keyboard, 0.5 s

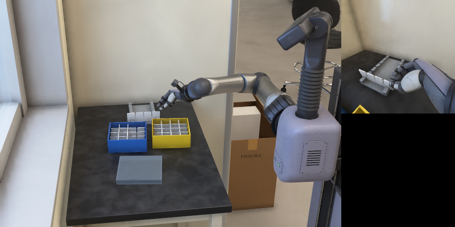R -40 783 1642, -71 70 -10, -14 -1 99, 10, tips 13 28 104, 20 50 106, 5 51 106, -8 34 55. Base. Camera 845, 0 44 90, 100 0 0

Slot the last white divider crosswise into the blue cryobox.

> a11 f21 s4 x1
